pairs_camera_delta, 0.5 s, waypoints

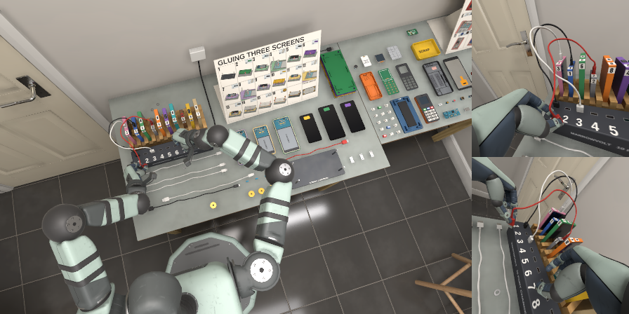R -207 -40 1176, -13 39 91, -78 -61 15, 13, tips 12 22 104, 13 58 105, 6 37 63, -8 34 55. L -346 35 1169, 29 -30 91, 86 49 -11, 0, tips 13 -33 104, 14 -47 105, 6 -38 52, -8 -36 47. Base. Camera 1253, 2 -26 -96

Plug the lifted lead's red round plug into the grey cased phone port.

R: position x=+0 y=+0 z=+0 grip=+1 thumb thumb_x=+0 thumb_y=+1 thumb_z=+0 index index_x=+0 index_y=-1 index_z=+0 middle middle_x=+0 middle_y=+0 middle_z=+0 ring ring_x=+0 ring_y=+0 ring_z=+0 | L: position x=-1 y=-7 z=+5 rotation rx=-3.1 ry=-0.2 rz=+12.1 thumb thumb_x=+3 thumb_y=-22 thumb_z=-10 index index_x=+4 index_y=+22 index_z=-11 ring ring_x=+0 ring_y=+0 ring_z=+0 | base forward=+0 left=+0 turn_left=+0.0
